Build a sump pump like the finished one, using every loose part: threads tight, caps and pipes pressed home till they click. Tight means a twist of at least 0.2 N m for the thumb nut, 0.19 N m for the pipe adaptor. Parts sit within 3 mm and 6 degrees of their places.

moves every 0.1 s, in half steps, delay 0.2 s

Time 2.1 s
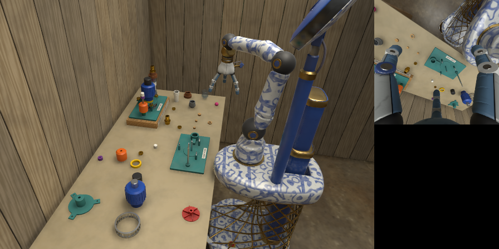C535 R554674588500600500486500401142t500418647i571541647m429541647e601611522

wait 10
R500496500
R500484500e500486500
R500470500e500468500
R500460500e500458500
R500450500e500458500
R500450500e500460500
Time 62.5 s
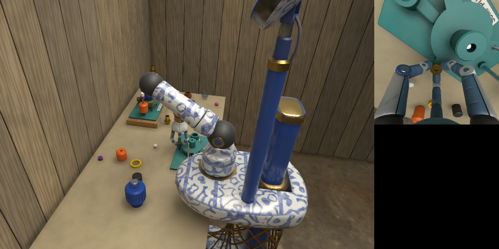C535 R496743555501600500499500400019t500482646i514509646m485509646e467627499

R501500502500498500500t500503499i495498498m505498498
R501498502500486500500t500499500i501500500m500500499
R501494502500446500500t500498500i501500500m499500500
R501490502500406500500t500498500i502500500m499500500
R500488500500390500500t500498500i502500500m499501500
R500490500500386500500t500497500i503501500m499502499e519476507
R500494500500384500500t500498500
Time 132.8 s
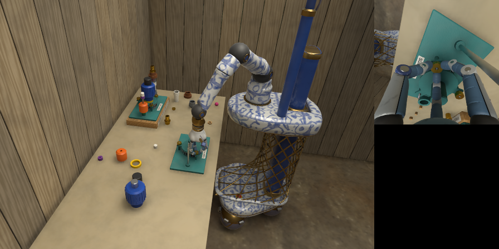C535 R518743535500600499406500534019t500483646i516509645m486508646e563616559

R500500500501522502500
hold
Rt500512494i485492492m514489491
Rt500507497i491495496m508493496
R499500498500496500500t500502499i497498499m503498499
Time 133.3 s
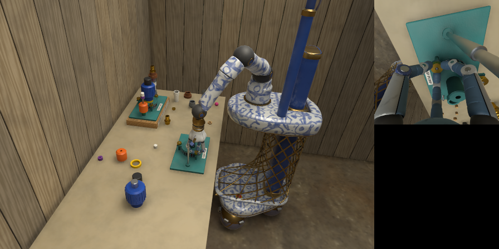C535 R518743535499600500435499576019t500483646i516509645m486509646e566617555

R499500498500486500500t500499500i501500500m500501500
R500496500500448500500i501500500m500501500
R501492502500408500500t500499500i502500500m500501500e485488521
R501490502500390500500t500498499i502500499m499501499
R500492500502386499500t500498500m499501499
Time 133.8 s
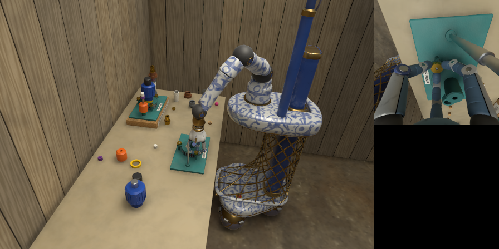C535 R518742535499600500422499563023t500481646i517511646m484509646e565616556

R500496500502386499500t500498500i501501500m497502500
R500498500499384498500t500498501i501501501m497502501
R500498500499386498500t500498501i502501502m497501501
R498500501500388500500i501501501
R500500500500386500500
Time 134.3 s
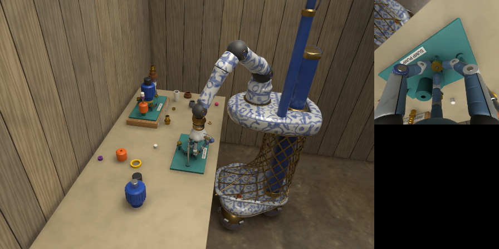C535 R519741535500600499408499460027t500478646i519511646m482511646e559613564

R500500500502386499500t500499500
R500500500502388499500i501500500
R500500500499388498500
R501500502499386498500
R501500502500386500500
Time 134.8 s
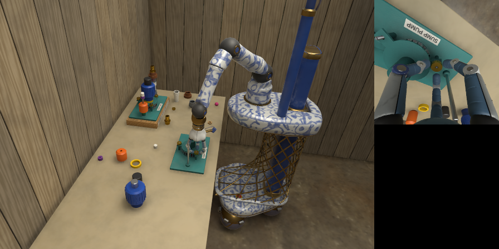C535 R519741535500600500493500400031t500476647i520512647m480511647e552614572

R500500500500386500500
R500500500500386500500e479510527
R501504502500386500500
R501506502500386500500
R500508500500388500500
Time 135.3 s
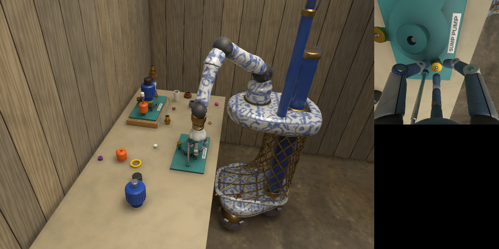C535 R519741536501600501586500449031t500476647i521512647m480511647e545616581

R500508500499396498500
R500504500500434500500
hold
hold
hold
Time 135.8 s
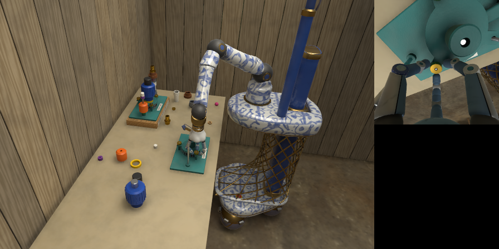C535 R519743536500600501592499538031t500476647i521512647m480511647e539621588

R501500502t500503500i497499500m503499500
Rt500505500i495498500m505498500
Rt500505500
Rt500501500i498498500m501499500
Rt500504498i495497497m505497497
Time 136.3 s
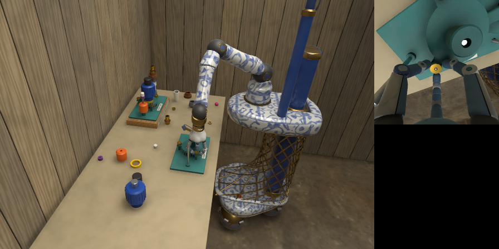C535 R519743536500600501592500539025t500479647i518511647m483510647e539621588

Rt500511495i488493493m513492493
Rt500516492i482490489m519489488
Ri484490490
R500498500500506500500t500513494i488492493m514491492
R500498500500548500500t500510495i491494495m510492494
R500498500500592500500
R500498500500612500500t500511495i489494494m511491493
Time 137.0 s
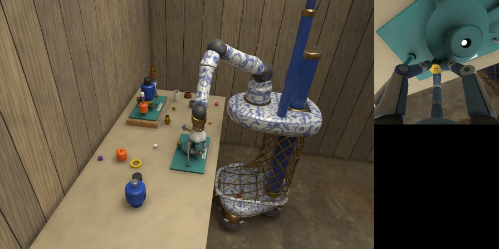C535 R519743536500600501593500537019t500481646i514508645m486510645e539621588

R501498502500616500500t500512494i487493493m513489492
R501498502500616500500t500514493i485492491m515488490
R501498502500616500500t500515493i485491491m516488490
R499498503500614500500e529488463
R499498503500614500500m517487489
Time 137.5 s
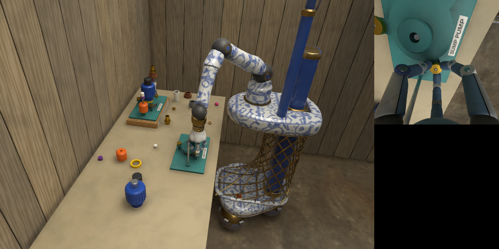C535 R519743535501600500581500442019t500481646i514508645m485509645e544618580

R501498502500614500500
R499498503500614500500
R501498502502614499500
R502498503502616499500
R502498503500616500500
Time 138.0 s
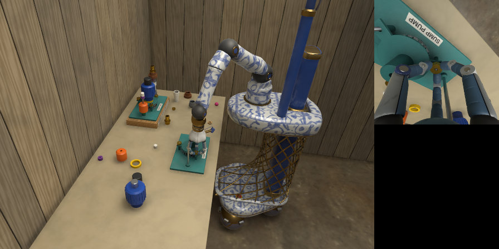C535 R519743535500600499485499401019t500482645i514509645m485510645e552615571

R504498502500614500500
R504498502500614500500
R504498502500614500500
R504500502500614500500
R504500502502616499500
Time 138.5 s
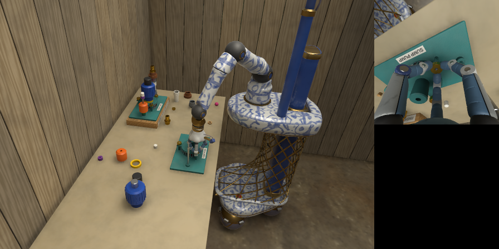C535 R518743535500600499405499469019t500482645i515509645m486510645e559615563

R503500501502616499500i483492491m514487490
R503502501500606500500i482492490m515491491
R503502501500566500500t500509496i483492491m514492492
Rt500505498i488494493m511494494
Rt500503499i492496496m509495495
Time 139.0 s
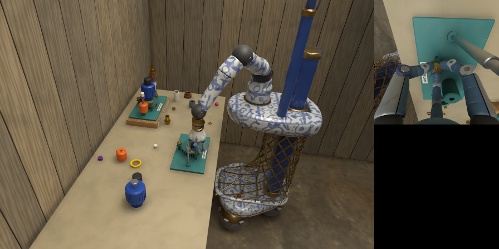C535 R518742535499600500428500569013t500487643i514507645m488507644e566617555

Rt500503499i491495495m510494494
Ri490495495
Rt500498501i496498498m504497497
Rt500488503i507504501m493504501
Rt500482503i514509502m486508502
R503508501t500480504i516510503m484509503
Rt500482504i511507502
R500500500500500500500t500495501i504503501m495503501
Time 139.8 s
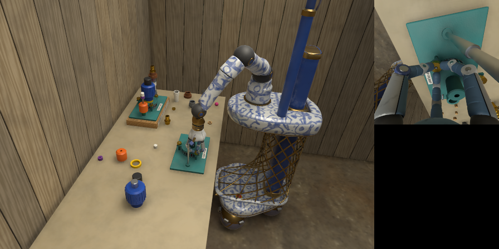C535 R518742536499600500435500576023t500482643i518510645m483510645e566617555

Rm499501500
Rt500502500
Ri500499500
R503494501t500501500
R503472501
R500446507
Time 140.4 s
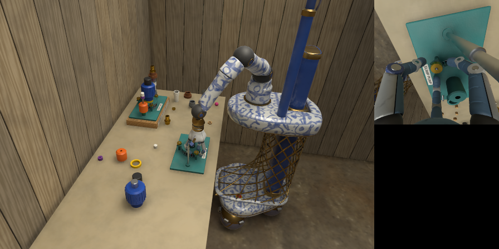C535 R518743535500600500435500576048t500468647i528516647m473516647e566617554

R494432528500498500500
R486430553
R476452586500496500500
R469478613502494499500e479474549
R466496623502494499500
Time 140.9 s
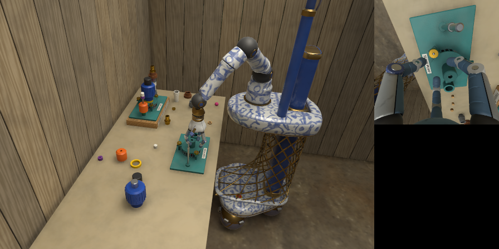C535 R517729541499600499435500576048t500468647i528516647m473516647e570607561

R466500623502496499500
R466500623502496499500
R466500623500494500500
R466500623500494500500
R463496622503496501500
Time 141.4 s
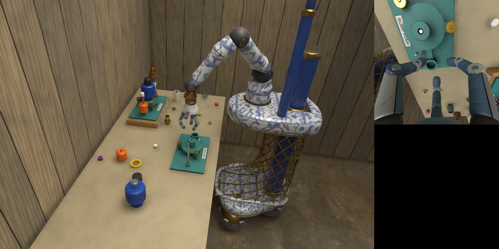C535 R508726574499600500431500572048t500468647i528516647m473516647e561602577

R466496623503496501500
R468496623500494500500
R467498624500494500500
R466498623501494502500
R467500622
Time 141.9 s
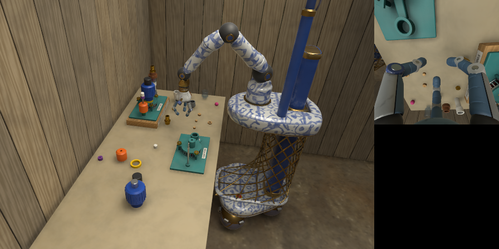C535 R498726608500600500427500568048t500468647i528516647m473516647e551603595

R470500622500496500500
R470500622500494500500
R467504622501494502500e471538560
R468520614501496502500e469550560
R472540602501496502500
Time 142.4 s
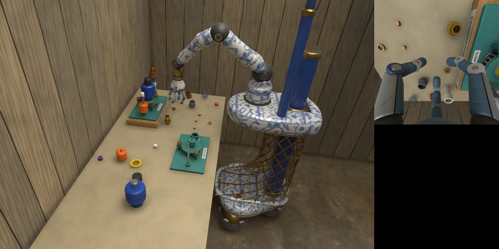C535 R489726642500600499423500564048t500468647i528516647m473516647e543609614

R479566572
R488582541501498502500
R495570515
R498548501
R501528497
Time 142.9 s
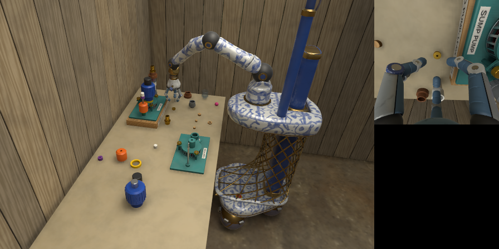C535 R483739666500600499421501562048t500468647i528516647m473516647e534626629

R501514497
hold
hold
hold
hold
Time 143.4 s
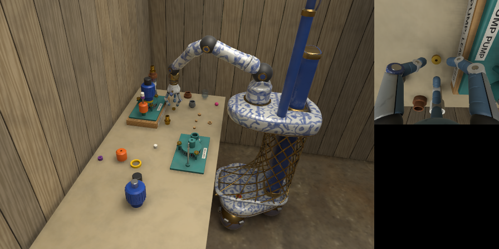C535 R483747666499600500421500562048t500468647i528516647m473516647e532630630

R500520500
R499538498
R499538498
R500530500
R502520499
R502514499
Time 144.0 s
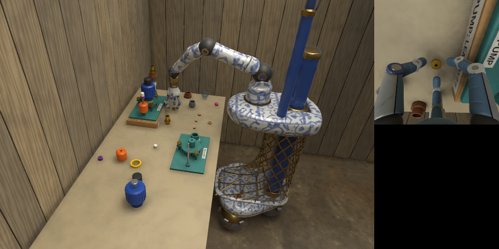C535 R482753666499600500421500562048t500468647i528516647m473516647e531635631

R500506500
hold
hold
Rt500503500i497499500m502499500
Rt500506500i495498500m504497500
hold
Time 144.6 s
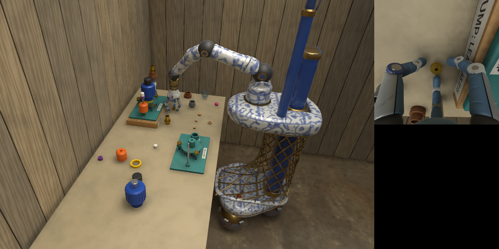C535 R483756666499600500421500562048t500468647i528516647m473516647e530637632

Rt500505500i495497500m504497500
Rt500505500i496497500m504498500
Rt500505500i496497500m504498500
Rt500505500i495497500m504498500
Rt500505500i495498500m504498500
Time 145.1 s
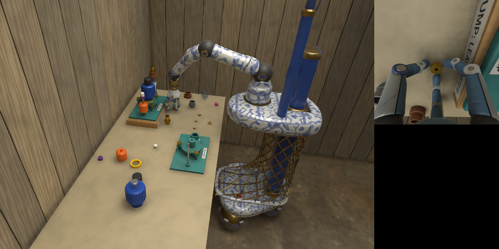C535 R483756666499600500421500562032t500477647i521512647m478512647e530637632

Rt500505500i495498500m504498500
Rt500506500i495497500m504498500
Rt500501500i499499500m501500500
Rt500505497i493496496m507496496
Rt500510494i487492492m513492493
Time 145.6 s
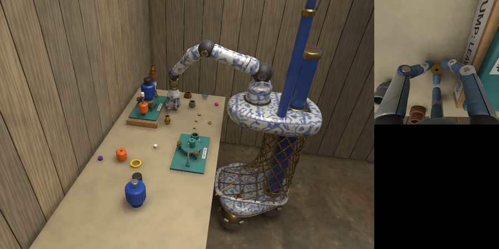C535 R483756666499600500421500562022t500483648i516510648m482510647e530637632

Rt500514493i483490490m517490491
hold
R500496500
R500474500m515491492
R500448500502498499500t500512494
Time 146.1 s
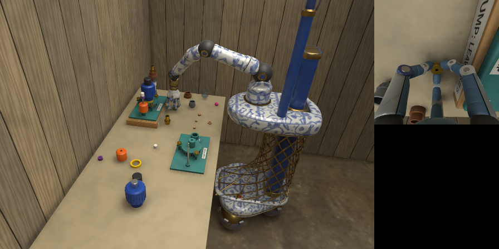C535 R483756666499600500421500562019t500484646i515509646m484510646e530637632

R505428490502486499500
R511420472500468500500
R519438451499442498500
R527464434499420498500
R527480426499412498500
